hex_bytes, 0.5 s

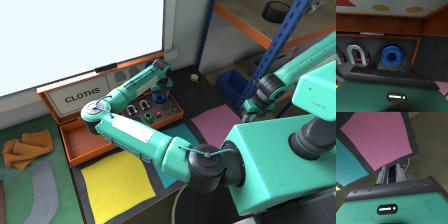R 405 674 478, 0 100 0, 98 0 19, 27. L 6 786 684, 0 100 0, 93 0 38, 62. Base. Camera 842, 5 80 60, 100 -6 0

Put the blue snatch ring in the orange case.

800800800800800800C0F80D7F57F57F17F78044DE800800800
